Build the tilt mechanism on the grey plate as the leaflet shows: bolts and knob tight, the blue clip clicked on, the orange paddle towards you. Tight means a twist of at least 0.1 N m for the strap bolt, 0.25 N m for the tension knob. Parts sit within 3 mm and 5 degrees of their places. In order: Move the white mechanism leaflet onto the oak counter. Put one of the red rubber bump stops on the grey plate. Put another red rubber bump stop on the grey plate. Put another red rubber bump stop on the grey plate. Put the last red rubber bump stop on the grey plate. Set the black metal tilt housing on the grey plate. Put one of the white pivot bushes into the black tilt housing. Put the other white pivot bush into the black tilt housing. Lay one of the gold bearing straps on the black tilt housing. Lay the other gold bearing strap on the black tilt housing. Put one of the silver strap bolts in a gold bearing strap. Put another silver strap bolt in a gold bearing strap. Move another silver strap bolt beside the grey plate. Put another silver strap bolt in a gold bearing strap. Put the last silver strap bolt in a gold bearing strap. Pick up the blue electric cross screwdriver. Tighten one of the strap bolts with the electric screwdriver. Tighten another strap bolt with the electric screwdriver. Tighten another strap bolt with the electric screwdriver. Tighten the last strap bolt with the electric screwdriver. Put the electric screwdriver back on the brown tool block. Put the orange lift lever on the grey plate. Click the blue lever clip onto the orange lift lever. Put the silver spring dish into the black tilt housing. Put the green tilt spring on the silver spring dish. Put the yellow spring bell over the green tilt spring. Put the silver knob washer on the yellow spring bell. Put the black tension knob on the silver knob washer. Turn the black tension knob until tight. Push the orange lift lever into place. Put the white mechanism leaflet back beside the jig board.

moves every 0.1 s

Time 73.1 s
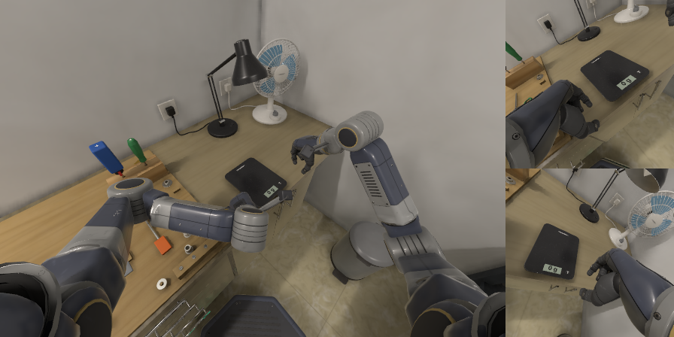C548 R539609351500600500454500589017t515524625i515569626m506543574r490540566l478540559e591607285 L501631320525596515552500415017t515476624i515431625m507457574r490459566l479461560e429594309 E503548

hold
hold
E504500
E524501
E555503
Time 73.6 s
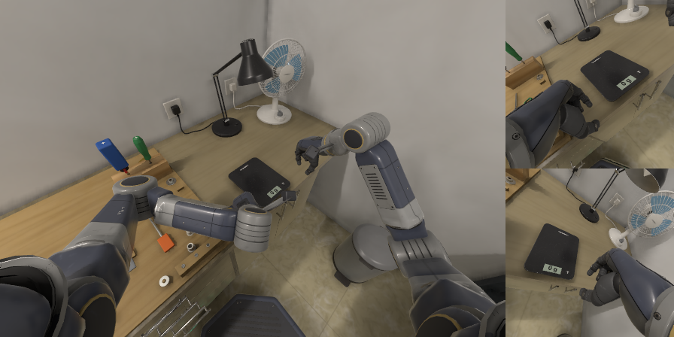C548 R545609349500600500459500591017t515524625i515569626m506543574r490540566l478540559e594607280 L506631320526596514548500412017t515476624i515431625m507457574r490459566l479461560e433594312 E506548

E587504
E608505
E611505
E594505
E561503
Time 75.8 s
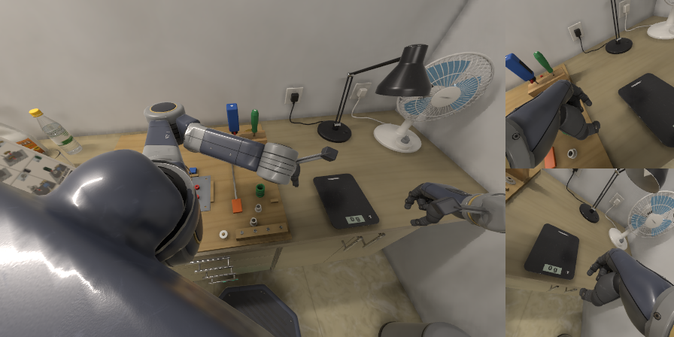C550 R604608304500600500517500599017t515524625i515569626m506543574r490540566l478540559e606607220 L532611339534594500500500400021t515478624i515428625m507456574r490459566l479461560e444569344 E540550

L471484545500496499500e451500478
L471484544500496498500e456497477
L471483544501496498500e463494478
L471483544501496498500e472493480
L471484544501497498500e476495481
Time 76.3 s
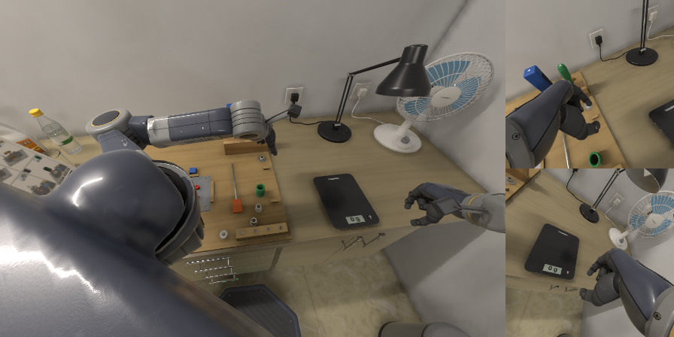C550 R604608304500600500517500599017t515524625i515569626m506543574r490540566l478540559e606607220 L517603364537593503507500400021t515478624i515428625m507456574r490459566l479461560e422567332 E540550

L471484544501497499500
L471483544500496499500
L472483543500496498500e491496492
L472484543501496498500e493495494
L471483543501496498500e498495498
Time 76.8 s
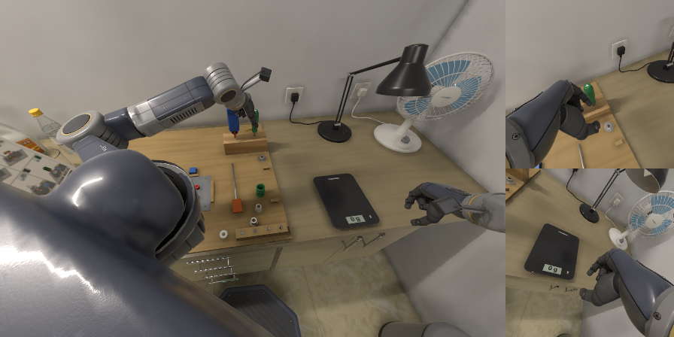C550 R604608304500600500517500599017t515524625i515569626m506543574r490540566l478540559e606607220 L501594389539592505513500401021t515478624i515428625m507456574r490459566l479461560e415565326 E540550

L471483544501497499500e499496500
L471483544501497499500e502495503
L472484543501496498500e507496507
L472483543501496498500e509495509
L472484543501496499500e512492512
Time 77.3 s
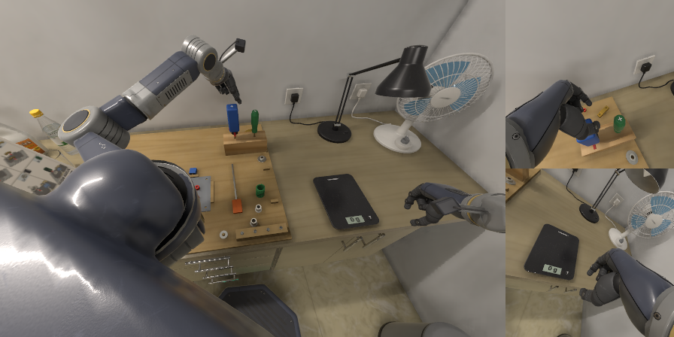C550 R604608304500600500517500599017t515524625i515569626m506543574r490540566l478540559e606607219 L486586413541591508519500402021t515478624i515428625m507456574r490459566l479461560e417563328 E540550

L472484543501496499500e514492513
L473483542501496498500e517490516
L474487540501496498500e519492516
Re501499500 L476495535501496499500e520495515
L484514524501496499500e512505508
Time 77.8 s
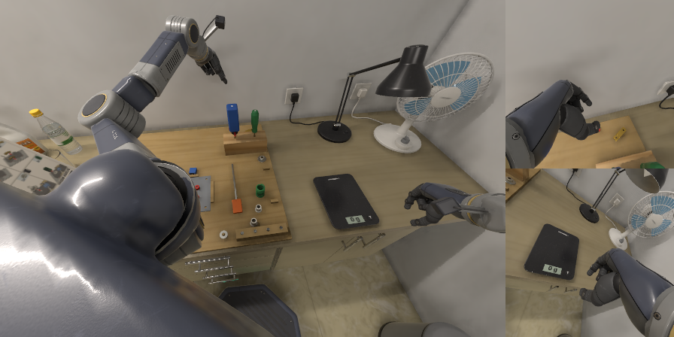C550 R604608304500600500517500599017t515524625i515569626m506543574r490540566l478540559e606607219 L471579436543589511526499403021t515478624i515428625m507456574r490459566l479461560e426558335 E540550

L492534512501496499500
L497547503501496499500
L499552499501496499500
L500555498501496499500e498529494
L500555498501497498500e499527493
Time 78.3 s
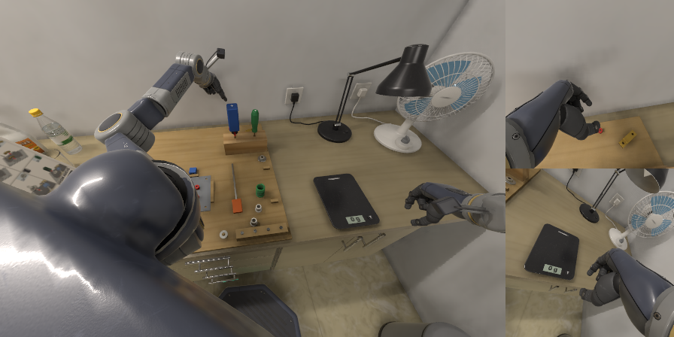C550 R604608304500600500517500599017t515524625i515569626m506543574r490540566l478540559e606606219 L469604440545588515533500405021t515478624i515428625m507456574r490459566l479461560e426571334 E540550

L500554498501497498500
L500554498501496499500
L501553498501496499500
L502548498e509521498
L502535499500498499500
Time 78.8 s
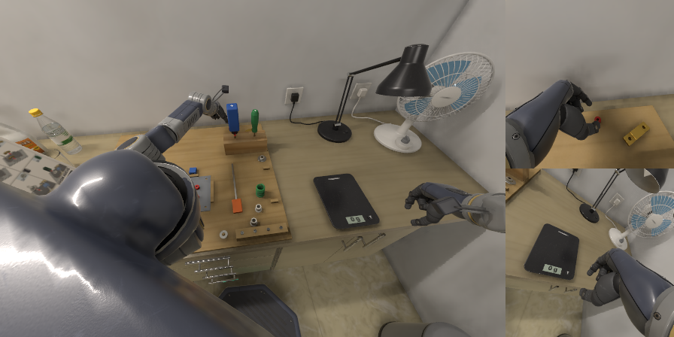C550 R604608304500600500517500599017t515524625i515569626m506543574r490540566l478540559e606606219 L469633440546587519538500407021t515478624i515428625m507456574r490459566l479461560e428586331 E540550

L502520499
L502508499
hold
hold
hold
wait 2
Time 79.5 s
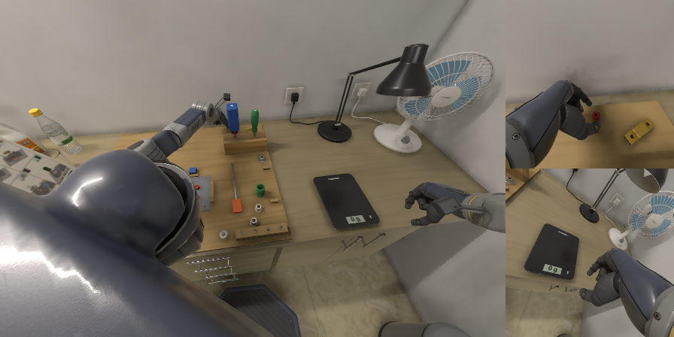C550 R604608304500600500517500599017t515524625i515569626m506543574r490540566l478540559e606606219 L470639440546587519539499408021t515478624i515428625m507456574r490459566l479461560e430588331 E540550

L500497498
L501497498
hold
hold
L501506501
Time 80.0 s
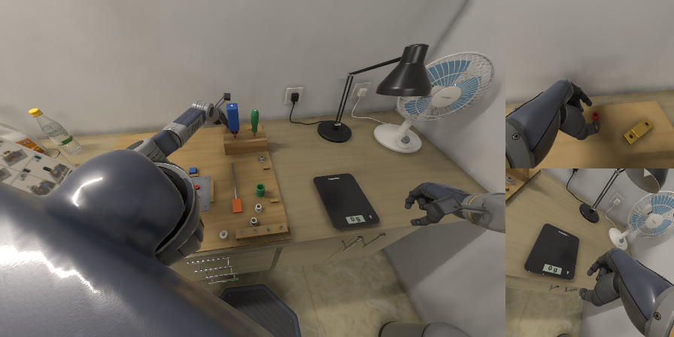C550 R604608304500600500517500599017t515524625i515569626m506543574r490540566l478540559e606606219 L470639440546587519539500408021t515478624i515428625m507456574r490459566l479461560e430588331 E540550

L502514502501500501500
L503516501
L503512500
L502506500
L501501499
